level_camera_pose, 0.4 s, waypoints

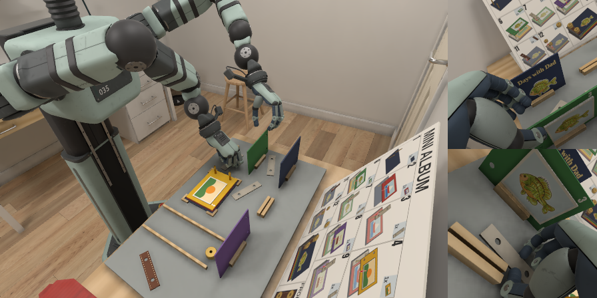R -22 525 565, 0 100 0, 75 0 -66, 8, tips 15 24 90, 15 53 91, 5 37 57, -9 34 51. L 80 410 599, -21 90 -37, -83 4 56, 30, tips 12 -18 104, 17 -61 105, 3 -60 105, -11 -61 102. Base. Camera 534, -5 63 77, 100 8 0
R494631391500600500575500434008t500500500i500500500m500500500r500500500 L520603400479590463417504556030t500500500i500500500m500500500r500500500 B500500500

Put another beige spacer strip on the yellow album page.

R494629391500600500575500434000t500502498i500497498m500500498r500501498 Li500501500
